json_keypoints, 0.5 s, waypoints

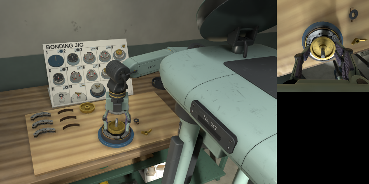R 482 182 70, 0 -2 -100, -31 -95 2, 71. Base. Camera -271 462 726, 77 -37 -52, -39 -92 8
{"arm": {"points": [482.0, 183.7, 189.8, 496.3, 224.9, 69.0, 468.0, 138.2, 70.5]}, "base": [0.0, 0.0, 0.000]}

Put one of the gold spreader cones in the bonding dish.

{"arm": {"points": [482.3, 183.7, 180.8, 495.0, 220.5, 60.1, 469.5, 142.6, 61.5]}, "base": [-0.1, 0.1, 0.000]}
